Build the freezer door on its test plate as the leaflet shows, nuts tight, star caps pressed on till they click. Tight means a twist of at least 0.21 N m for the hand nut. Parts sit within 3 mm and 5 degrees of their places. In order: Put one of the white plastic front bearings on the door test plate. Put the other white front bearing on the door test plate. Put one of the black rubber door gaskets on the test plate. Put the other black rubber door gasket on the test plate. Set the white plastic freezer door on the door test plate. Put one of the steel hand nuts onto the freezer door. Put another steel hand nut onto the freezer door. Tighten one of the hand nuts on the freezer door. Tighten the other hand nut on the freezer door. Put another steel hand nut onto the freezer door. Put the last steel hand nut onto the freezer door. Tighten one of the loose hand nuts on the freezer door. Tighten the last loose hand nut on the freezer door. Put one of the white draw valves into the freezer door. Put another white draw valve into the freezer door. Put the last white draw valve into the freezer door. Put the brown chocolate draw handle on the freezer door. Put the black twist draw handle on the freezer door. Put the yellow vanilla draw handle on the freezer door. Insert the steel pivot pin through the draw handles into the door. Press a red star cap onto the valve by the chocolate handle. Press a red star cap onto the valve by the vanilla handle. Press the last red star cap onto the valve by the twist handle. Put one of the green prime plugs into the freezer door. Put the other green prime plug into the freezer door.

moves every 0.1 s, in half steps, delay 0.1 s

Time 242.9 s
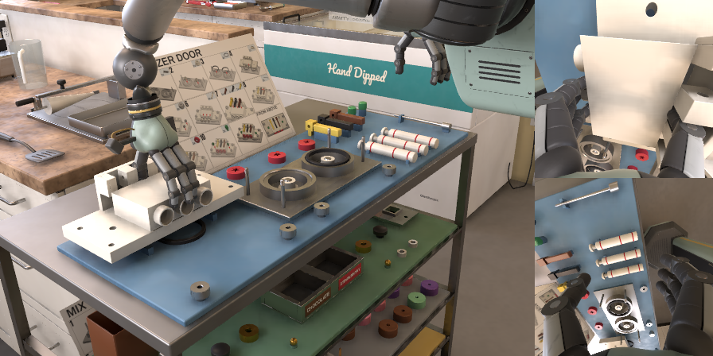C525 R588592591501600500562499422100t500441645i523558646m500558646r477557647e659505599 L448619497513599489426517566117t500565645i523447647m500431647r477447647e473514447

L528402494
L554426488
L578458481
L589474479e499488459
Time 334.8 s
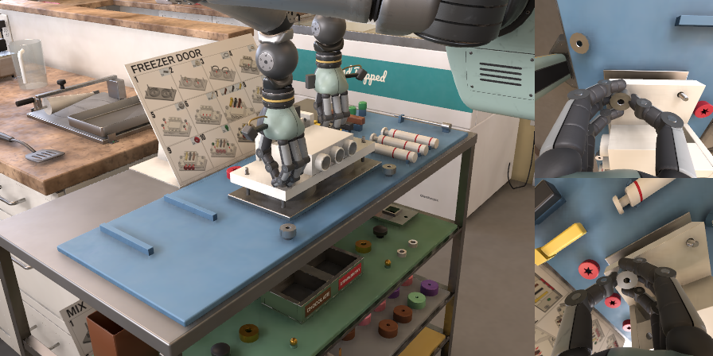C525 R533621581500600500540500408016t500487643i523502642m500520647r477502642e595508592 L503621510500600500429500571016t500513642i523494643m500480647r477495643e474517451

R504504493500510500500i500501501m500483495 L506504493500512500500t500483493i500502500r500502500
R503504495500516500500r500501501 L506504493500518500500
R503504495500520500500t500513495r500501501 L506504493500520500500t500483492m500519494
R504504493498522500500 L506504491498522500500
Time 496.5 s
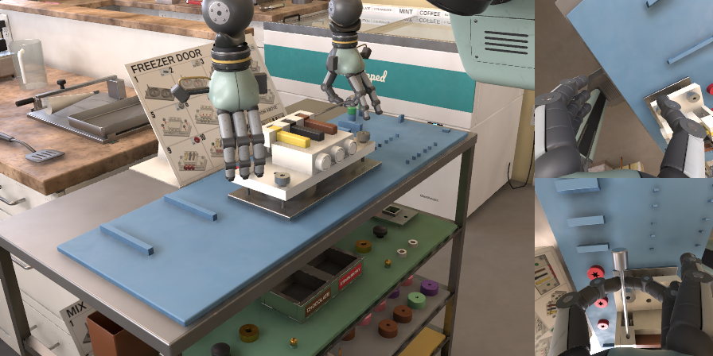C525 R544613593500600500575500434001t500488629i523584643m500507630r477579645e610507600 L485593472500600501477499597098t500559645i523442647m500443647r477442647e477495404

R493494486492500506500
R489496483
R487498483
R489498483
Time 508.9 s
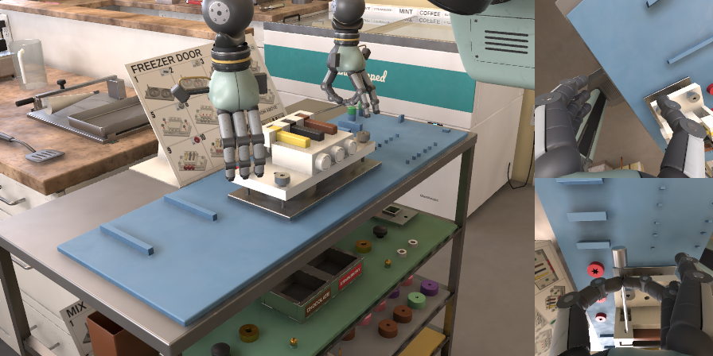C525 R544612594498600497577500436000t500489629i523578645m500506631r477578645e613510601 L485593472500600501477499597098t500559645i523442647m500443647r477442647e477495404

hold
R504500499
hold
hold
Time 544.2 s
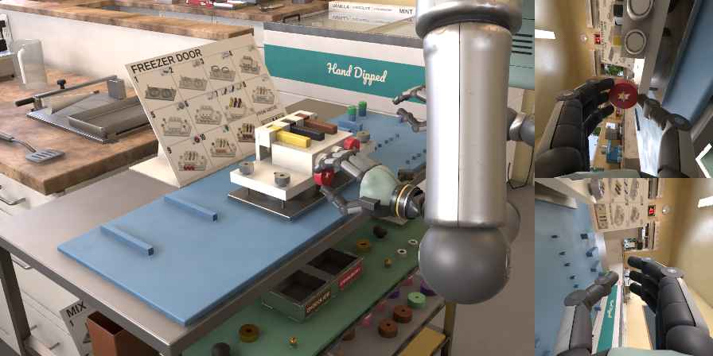C525 R578611584425500566500400500015t500483645i523515647m500516647r477514646e693572552 L527617502425498566498600502038t500527645i523478646m500472647r477479646e558595392

L523508563503500503500t500493498r500500499e543520553
L516504547t500494499
L511502533i500501500
L508502520
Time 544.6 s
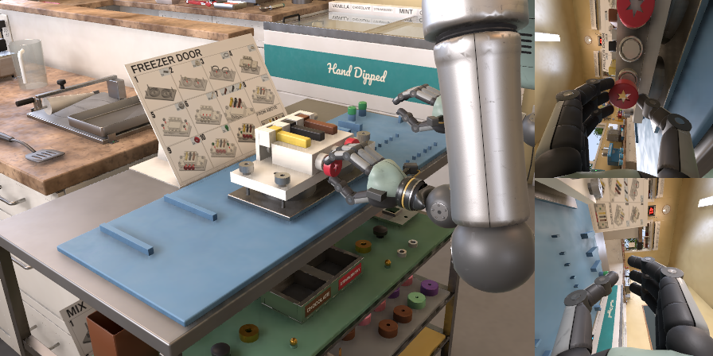C525 R579611585425500566500400500015t500483645i523515647m500516647r477514646e692572552 L531619515425495566496600503038t500527645i523478646m500472647r477479645e565598402

L504500509502502500500
L502498502r500500501
hold
hold
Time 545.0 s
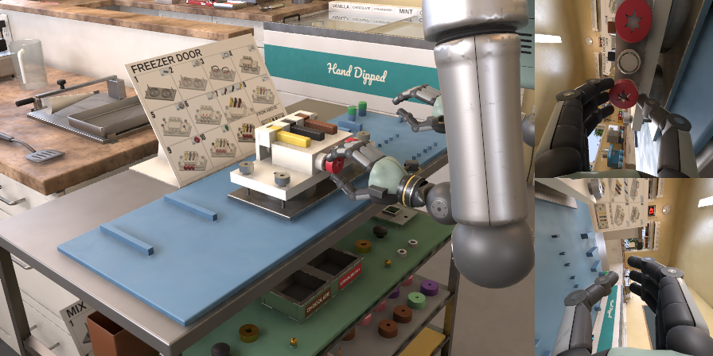C525 R578611584425500566500400500015t500483645i523515647m500516647r477514646e692572552 L532619517425494566496600504038t500527645i523478646m500472647r477478646e565599403

hold
Lt500495499i500500499m500508499r500499500
L498502498
Lm500507499
hold
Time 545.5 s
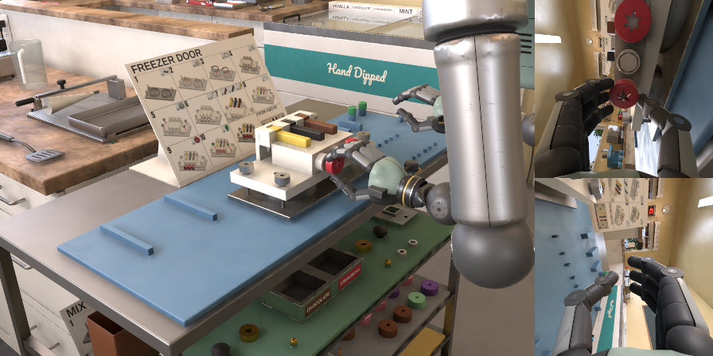C525 R578611584425500566500400500015t500483645i523515647m500516647r477514646e692572552 L532619517425494566496600504038t500528645i523477645m500472647r477478646e565599403

Li500500501m500508498
hold
hold
L494500501500498500500t500496499m500507498
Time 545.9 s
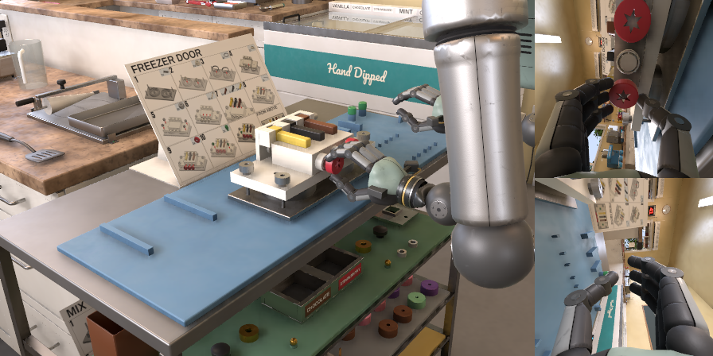C525 R578611584425500566500400500015t500483645i523515647m500516647r477514646e692572552 L532619517425494566496600504038t500528645i523477646m500472647r477478646e565599403

L487502503502494502500t500497499m500506499r500499500
L483502504502494502500
L484500507
L486498507500498500500t500496499
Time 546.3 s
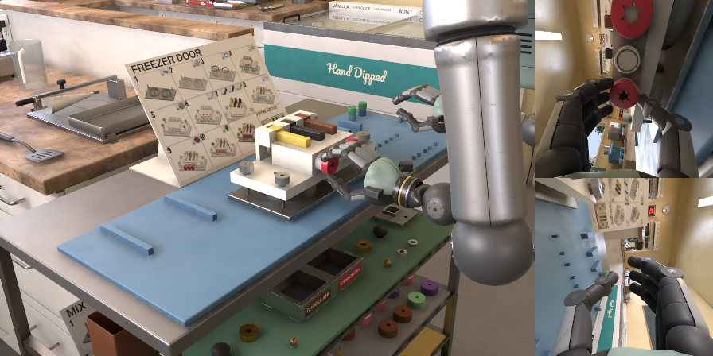C525 R578611585425500566500400500015t500483645i523515647m500516647r477514646e692572552 L529620519423493564495600504038t500528645i523477646m500472647r477477646e566600406

L490498506
L495498505
Li500499500
hold
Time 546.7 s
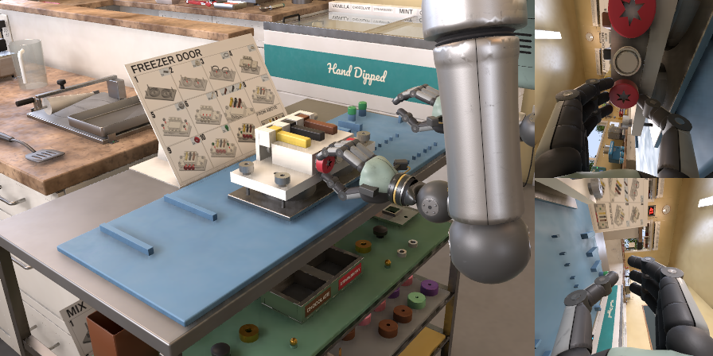C525 R578611584425500566500400500015t500483645i523515647m500516647r477514646e692572552 L527620520423493563494600504038t500528645i523477646m500472647r477477646e565600407

L498498498t500495499i500500499m500507498r500501500
Lt500494499
Lt500497499i500501500m500503499
Lt500501500i500500501m500499500r500499500
Li500499501
Lt500501500i500498500m500499500r500498500
Lt500501500i500498500m500499500r500498500
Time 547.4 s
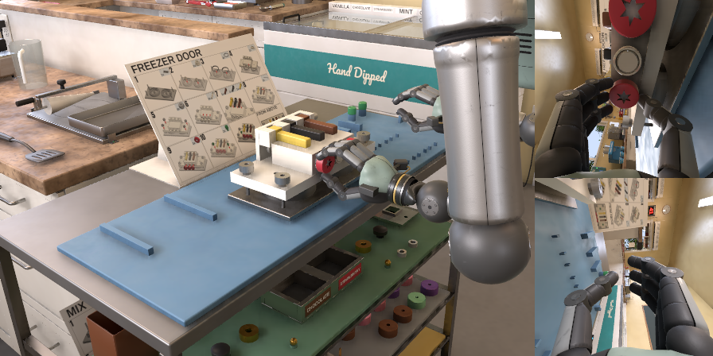C525 R578611584425500566500400500015t500483645i523515647m500516647r477514646e692572552 L527620520423493563495600504040t500530645i523476646m500471647r477476646e565600407

Lt500502500i500497500m500498500r500497500
Lt500506500i500494500m500495500r500494500
Lt500509500i500490500m500492500r500490500
Lt500507500m500495500
Lt500503500r500494500
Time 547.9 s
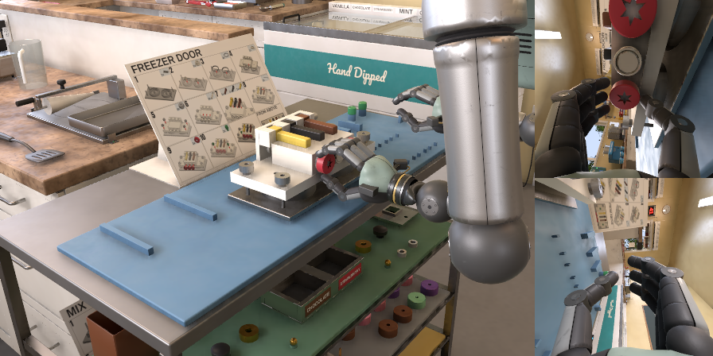C525 R578611584425500566500400500015t500483645i523515647m500516647r477514646e692572552 L527620520423493563494600504052t500535645i523468646m500466647r477469646e565600407

hold
hold
L506500493498502498500
L515500487497504495500
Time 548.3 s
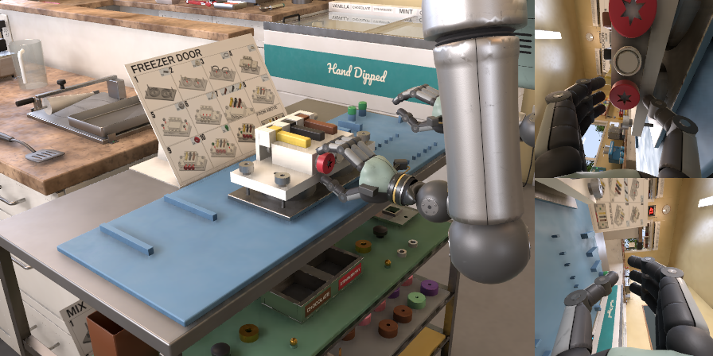C525 R578611584425500566500400500015t500483645i523515647m500516647r477514646e692572552 L527620520423493563495600504055t500537645i523465646m500465647r477465646e565600406

L520500484495504495500
L520498486495502495500
L515498489497502495500
L510498492498502498500
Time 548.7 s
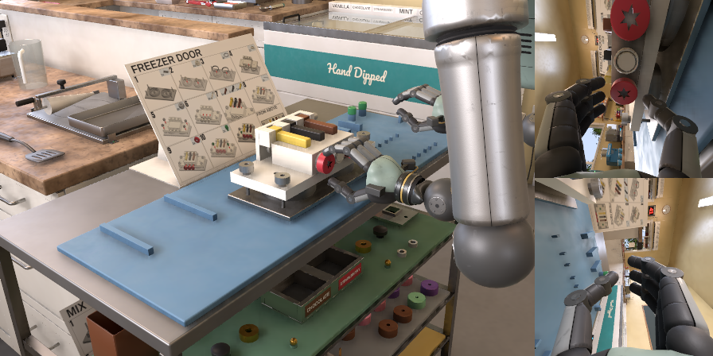C525 R578611584425500566500400500015t500483645i523515647m500516647r477514646e692572552 L532620517424499565499600501055t500537645i523465646m500465647r477465646e566599402

hold
hold
Lt500498500i500502500m500502500r500502500
L500498498500500498500t500494500i500505500m500506500r500505500
Lt500491500i500509500m500509500r500509500
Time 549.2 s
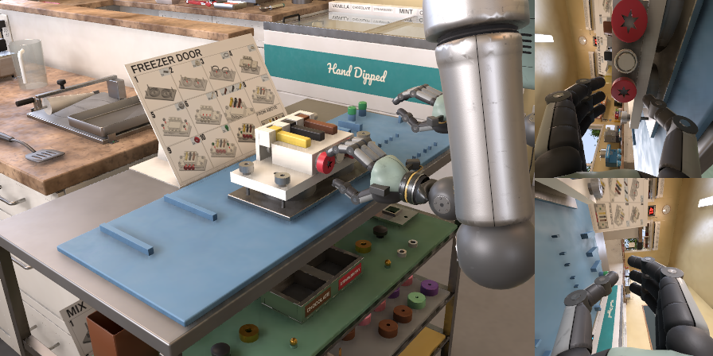C525 R578611584425500566500400500015t500483645i523515647m500516647r477514646e692572552 L532620517425500566499600500053t500536645i523466646m500465647r477465646e566598402

Lt500489500i500511500m500511500r500511500
Lt500488500i500512500m500512500r500512500
L498500498t500487500i500512500m500512500r500512500
Lt500496499i500501500m500502499r500501500
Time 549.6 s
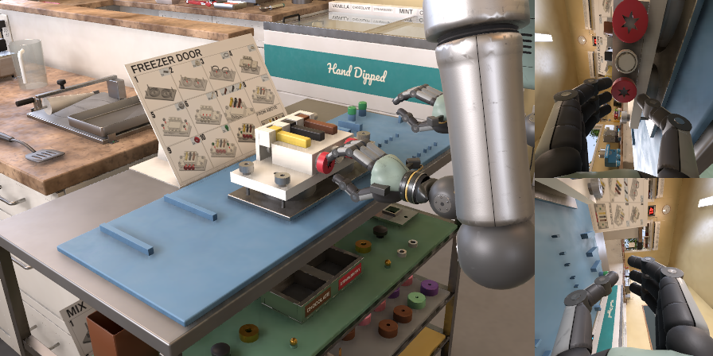C525 R578611584425500566500400500015t500483645i523515647m500516647r477514646e692572552 L533620517425500566500600500029t500525645i523478647m500478647r477478647e566598402

Lt500489496i500505498m500506498r500505498
Lt500498500i500502500m500503500r500502500
Lt500498500i500501500m500501500r500501500
Lt500492498i500504499m500504499r500504499
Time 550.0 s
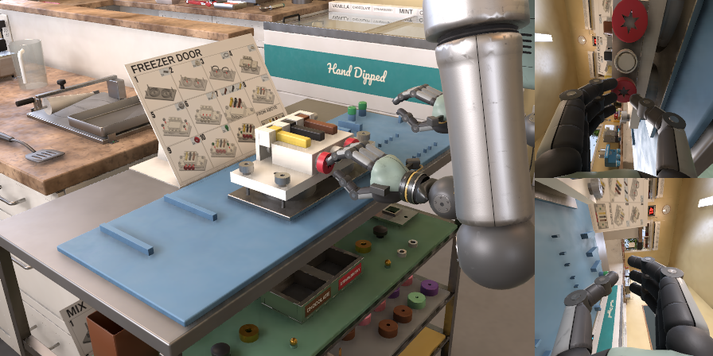C525 R578611584425500566500400500015t500483645i523515647m500516647r477514646e692572552 L532620517425500566500600500016t500517643i523483646m500484646r477482646e566598402

Lt500500501i500501500m500501500r500501500
Lt500500501
Lt500494498i500503499m500504499r500503499
Lt500501501i500500501m500500501r500500501
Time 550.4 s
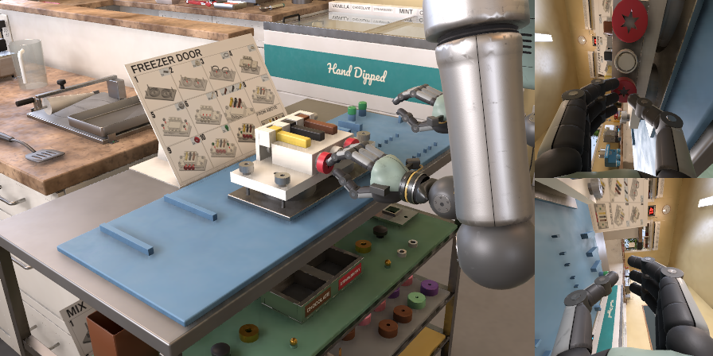C525 R578611584425500566500400500015t500483645i523515647m500516647r477514646e692572552 L532620517425500566500600500013t500515644i523484646m500485646r477484646e566598402

L491498504t500499500m500501500
L485498511t500504502i500499501m500498501r500500501
L483498511t500503501
L486498507i500501500
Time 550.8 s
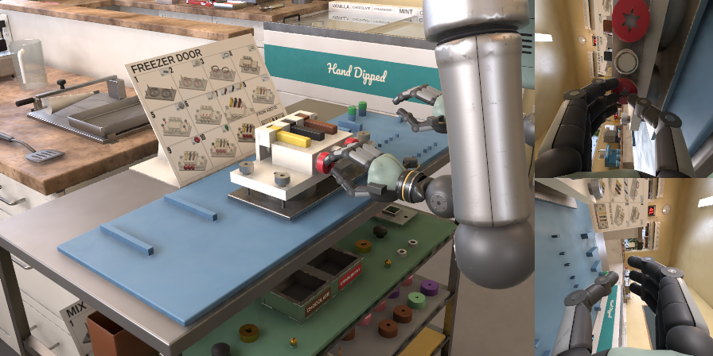C525 R578611584425500566500400500015t500483645i523515647m500516647r477514646e692572552 L531619519425500566500600500011t500515644i523484647m500486646r477484647e565599403

L486500507
L483500511t500502501
L484500509t500503501
Lm500499501
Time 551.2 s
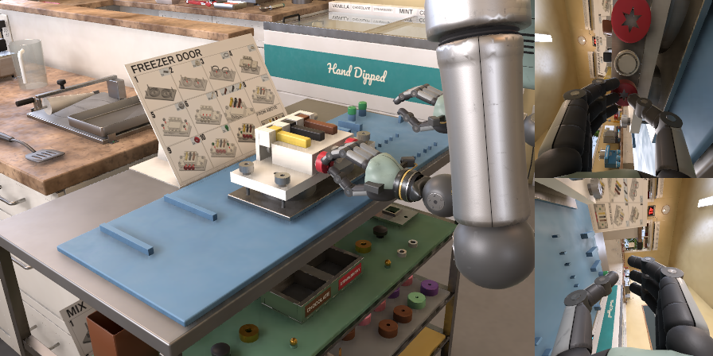C525 R579611584425500566500400500015t500483645i523515647m500516647r477514646e692572552 L530619519425500566500600500011t500514644i523485647m500485646r477485647e565599403

Lt500504502
hold
R490500506498500498500 L488500506t500505502
R477496521489500487500 L504500491m500498502e499500496
R460492540479500475500 L514498473
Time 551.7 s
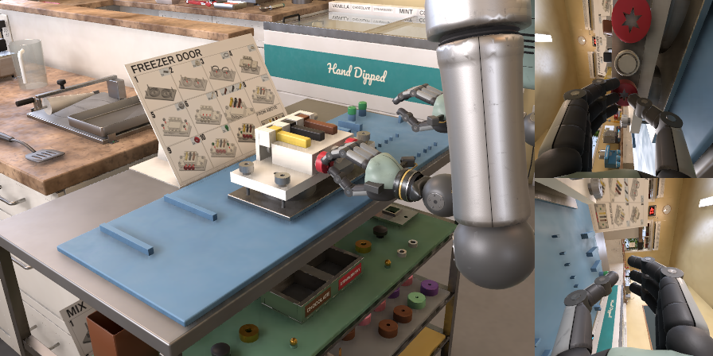C525 R577611586425505566496400504015t500483645i523515647m500516647r477514646e692571554 L531619518425500566500600500015t500517645i523485647m500485647r477485647e565599403

R442488557467500464500e491472549 L508494446t500501500m500499500
R432484565461498456500e483470556 L492490426t500499500m500501499
R441484554466498460500 L472486414t500498499
R457486546474500470500 L453484409e473458418
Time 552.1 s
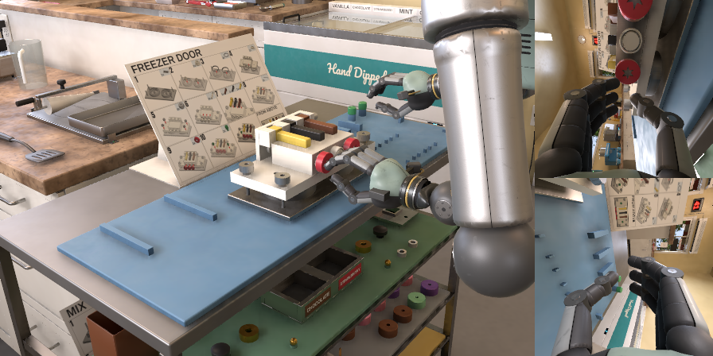C525 R565609598430538561472408525015t500483645i523515647m500516647r477515646e690567563 L530618507425501566500600500016t500518645i523485647m500484647r477485647e563596394

R466488540479500475500 L443486417e472454424
R474492533482500480500 L443490436
R477494528484500482500 L444492450
R476492525486496480500t500498500i500503500m500502500r500503500 L441492454
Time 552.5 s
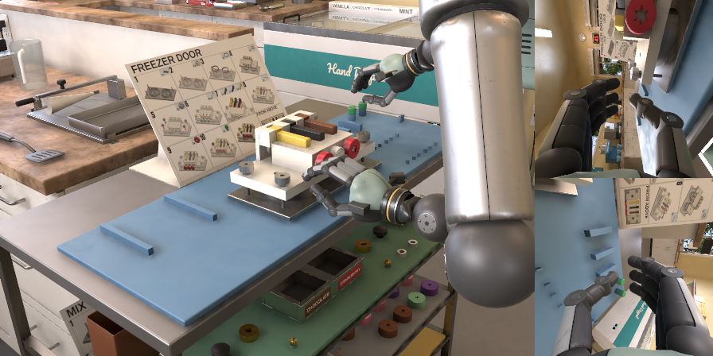C525 R557608607440560553456420540015t500483645i523515647m500516647r477515646e681560578 L516615489425500566500600500014t500517645i523485647m500485647r477485647e553585376

R473486519494484474500t500494500i500506500m500505500r500506500e437496543 L433492452
R471480512502474466500t500491500i500509500m500509500r500509500e419496549 L423492452
R468482505509466459500t500489500i500511500m500511500r500511500e406506542 L417492450
R468490489521450453500t500488500i500512500m500511500r500512500 L406490446
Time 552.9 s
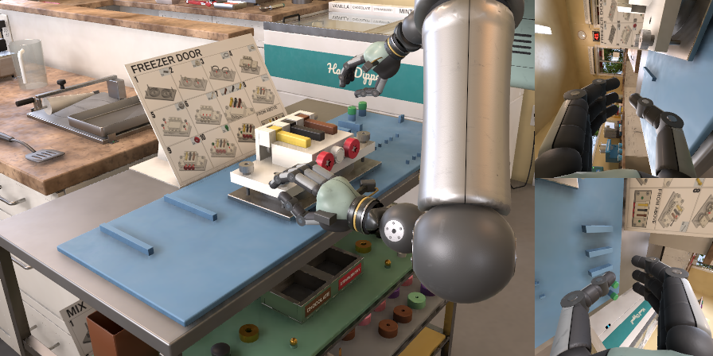C525 R551604611448572545432433529030t500476645i523523647m500523647r477523646e665560587 L500613479425500566500600500014t500517645i523485647m500485647r477485647e541577369

R468496476530436449500t500488500i500512500m500511500r500512500 L398488442
R467500472532432450500t500491500m500509500r500509500 L406488444
R465500472531430452500t500494500e414466536 L422488454
R465498474529428453500e420436543 L445492469
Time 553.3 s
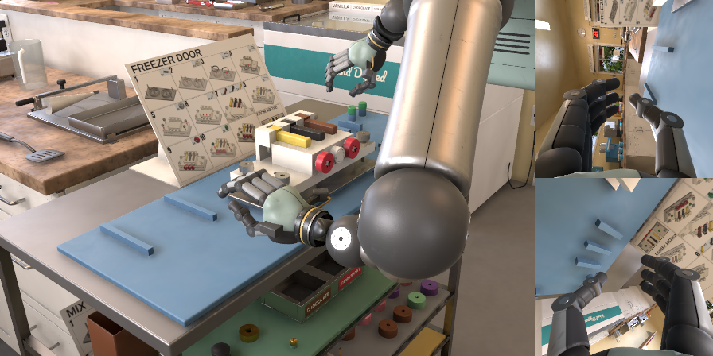C525 R543604606455581538411463474052t500465645i523534647m500534647r477535646e647557594 L479611468425500566500600500014t500517645i523485647m500485647r477485647e528565363

R468496478529426453500e423426540 L466496480
R466498476527424455500i500501500e421422533 L480496487
R467498474524426458500e423426524 L490496491
R467494474521424460500e428420519
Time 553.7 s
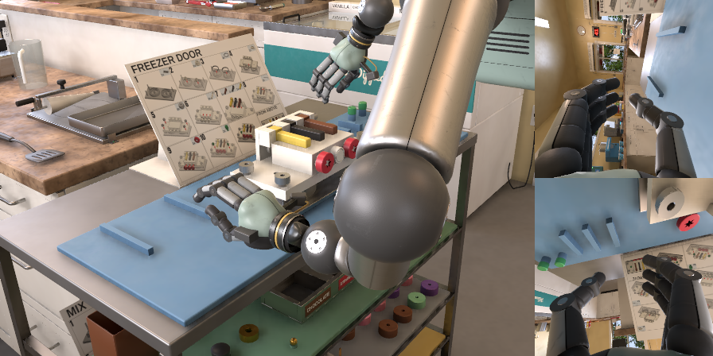C525 R535604601464587533435501424055t500463645i523535647m500535647r477535646e630541601 L473611465425500566500600500014t500517645i523485647m500485647r477485647e524561363

R467494474519422461500e428416510
R467496474519420461500e425412504
R469500474517420463500e426424493
R469498474514418466500e431430486
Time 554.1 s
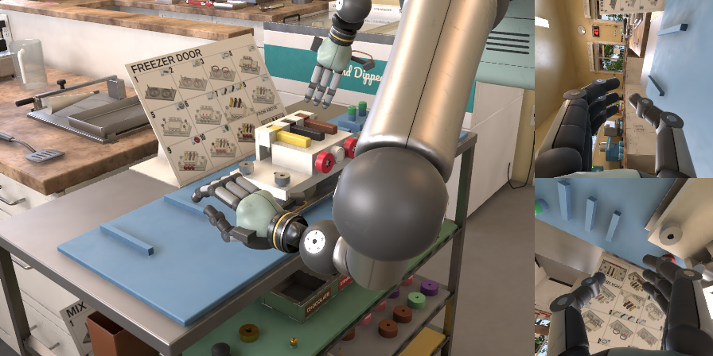C525 R527604595473593526494525403055t500463645i523535647m500536647r477535646e614523602 L473611465425500566500600500014t500517645i523485647m500485647r477485647e524561363

R467496474511416468500e435444481
R467494474511416468500
R467496474509416469500
R467498474507414471500 L502500500
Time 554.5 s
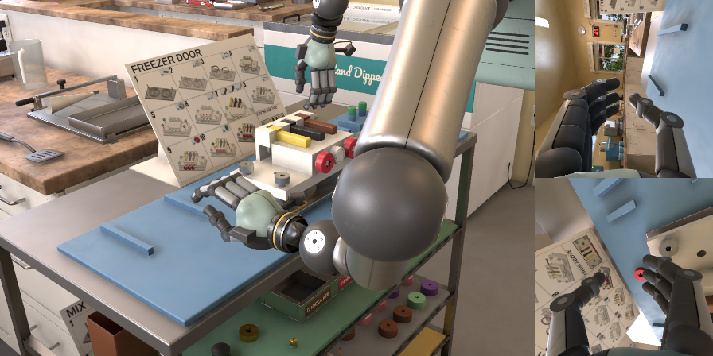C525 R520604589482596519559526424055t500463645i523535647m500536647r477535646e600514597 L473611465425500566500600500014t500517645i523485647m500485647r477485647e524561363

R466498476504414474500
R466498476503414476500
R468500476501412476500
R466498476499412477500
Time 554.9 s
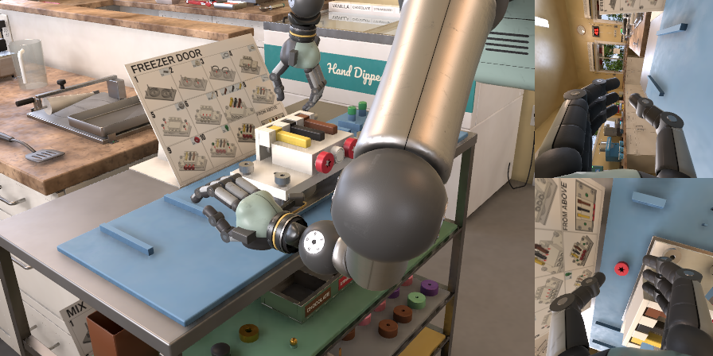C525 R512604584491599512597511477055t500463645i523535647m500536647r477535646e587510589 L473611465425500566500600500014t500517645i523485647m500485647r477485647e524562363

R465498476496412481500
R468500476494412482500
R472512477493416484500
R476542480495430487500
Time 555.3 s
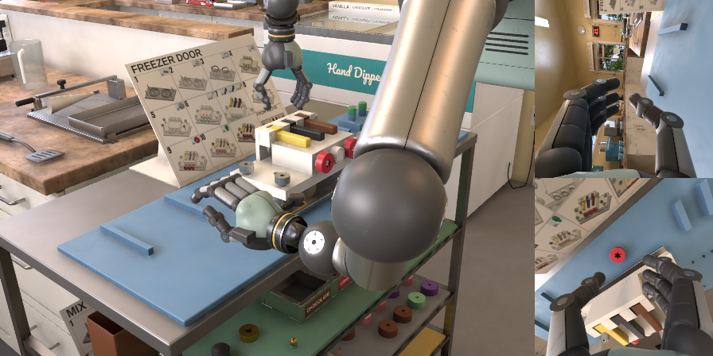C525 R504605579500600505591498542055t500463645i523535647m500536647r477535646e574508578 L473611465425500566500600500014t500517645i523485647m500485647r477485647e524562363

R483568486496450491500
R491580494499474496500
R500576500500492500500
R504556501
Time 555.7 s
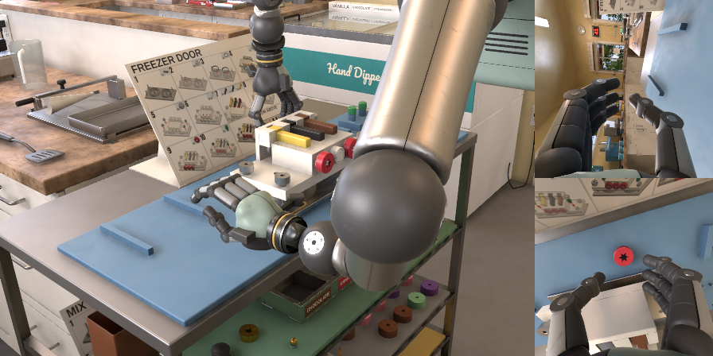C525 R501622577504600503578495562055t500463645i523535647m500536647r477535646e566518570 L472611465425500566500600500014t500517645i523485647m500485647r477485647e524562363

R505538503
R504522501
R504512499 L502498498
R504504499500500500500
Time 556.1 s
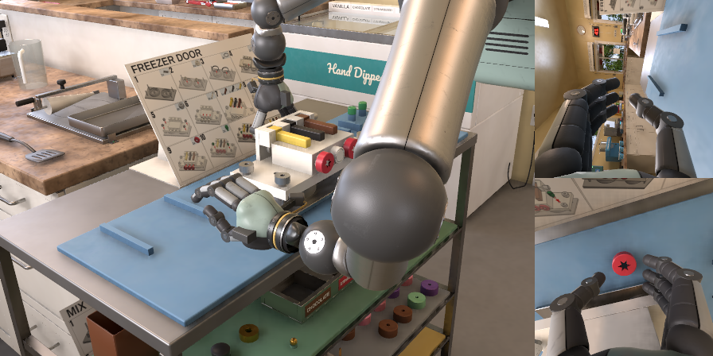C525 R501628577504600503578495562055t500463645i523535647m500536647r477535646e565523569 L473611465425500566500600500014t500517645i523485647m500485647r477485647e524562363

R504500501
hold
hold
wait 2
R506498501 L506496501
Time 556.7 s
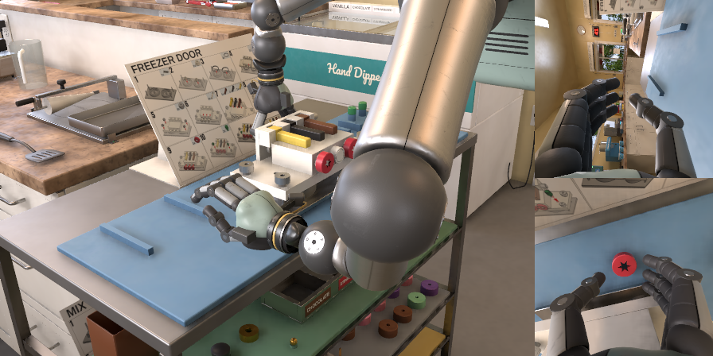C525 R501628577504600503578495562055t500463645i523535647m500536647r477535646e565523569 L473611465425500566500600500014t500517645i523485647m500485647r477485647e524562363

L505496503
hold
R504498501 L504498501
hold
hold
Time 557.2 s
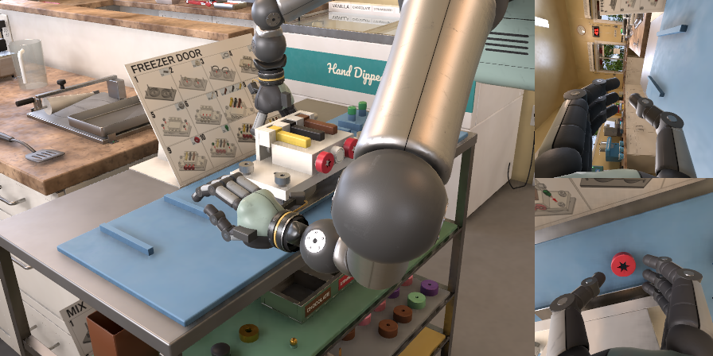C525 R502628577504600503578495562055t500463645i523535647m500536647r477535646e566523569 L473611465425500566500600500014t500517645i523485647m500485647r477485647e525562363

R503506503
R505522505
R505530505
R503528503
R504522501
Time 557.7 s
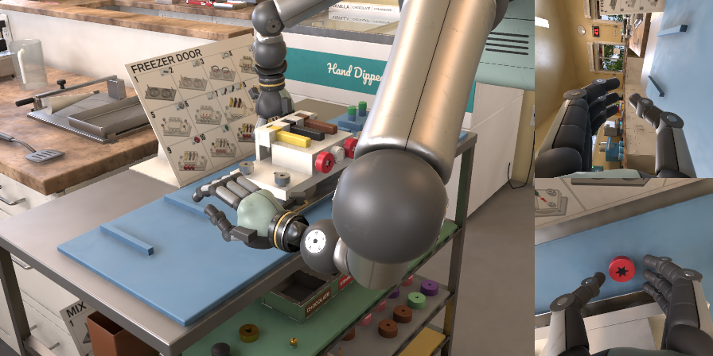C525 R502633578504600503578495562055t500463645i523535647m500536647r477535646e565527567 L473611465425500566500600500014t500517645i523485647m500485647r477485647e525562363

R504514501
R504506501
R504502499
hold
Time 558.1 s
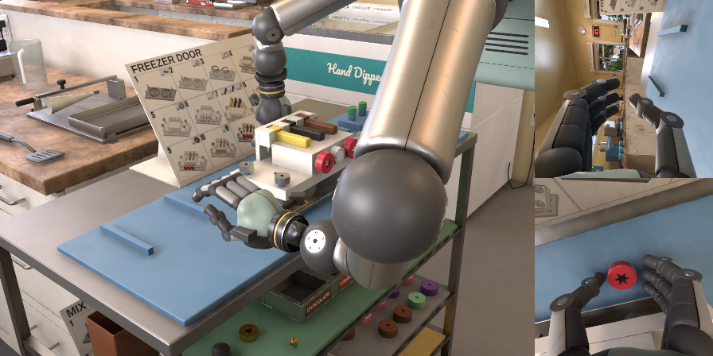C525 R502636578504600503578495562055t500463645i523535647m500536647r477535646e565529566 L473610465425500566500600500014t500517645i523485647m500485647r477485647e525562363

Ri500499500m500499500
Rt500504500i500496500m500496500r500496500
Rt500507500i500493500m500492500r500493500
Rt500510500i500490500m500490500r500490500
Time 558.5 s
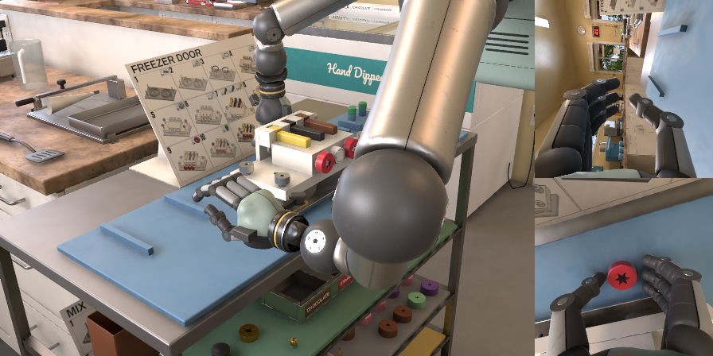C525 R502636578504600503578495562050t500465645i523532647m500532647r477532646e565529567 L473611465425500566500600500014t500517645i523485647m500485647r477485647e525562363

Rt500505500i500495500m500494500r500495500
Rt500505500i500495500m500495500r500495500
Rt500502499i500499499m500498499r500500501
Rt500506499i500498499m500497499r500499500
Rt500509498i500497499m500496499r500498499
Rt500510498m500495499r500497499
